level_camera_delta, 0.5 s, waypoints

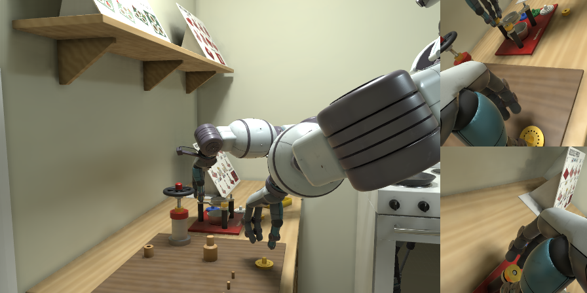R -78 342 1330, 0 100 0, -14 0 99, 32, tips 21 32 153, 34 84 154, 9 85 154. L 117 371 962, -1 100 -1, 59 0 -81, 40, tips 21 -28 153, 34 -88 154, 9 -88 154. Base. Camera 457, 0 12 99, 100 1 0

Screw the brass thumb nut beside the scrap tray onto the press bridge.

R503500501499394500499t500500500i500501500m500500500 L500499501500500500500t500500500i500501500m500500500 B500500500
